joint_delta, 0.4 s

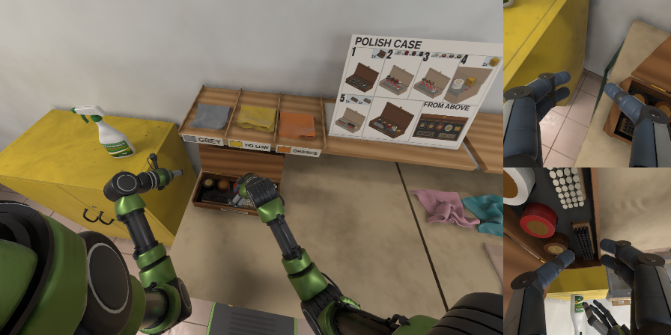R joints -37 5 109 -8 -65 -126, 479 134 918, 4 52 -85, -100 8 0, 33, tips 0 -26 146, 12 25 147, -12 25 147. L joints 37 -3 123 51 -91 71, 511 407 972, 64 23 -74, 34 -94 0, 44, tips 0 32 145, 12 -30 147, -12 -30 147. Torso joints 634. Base. Camera 106 12 1631, 59 9 -80, 14 -99 0

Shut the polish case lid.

R607404624570503467501t500500500i500500500m500500500 L422461540477571510501t500500500i500500500m500500500 B500500500
